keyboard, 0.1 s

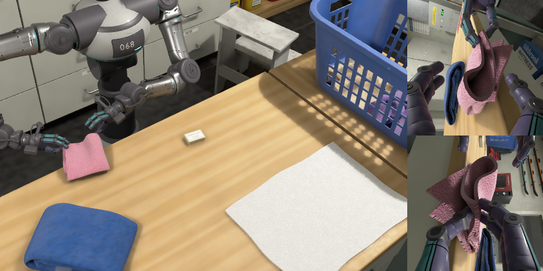R -329 1049 979, 99 14 -4, 14 -99 0, 1, tips 0 -6 97, 8 8 99, -8 6 99. L -261 1033 1028, -63 18 -76, -5 96 28, 60, tips 0 36 96, 8 -35 97, -8 -35 97. Camera 1076, 4 71 70, 100 -5 0

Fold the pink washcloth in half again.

R> x1 L> a4 f5 s2 k2 l2
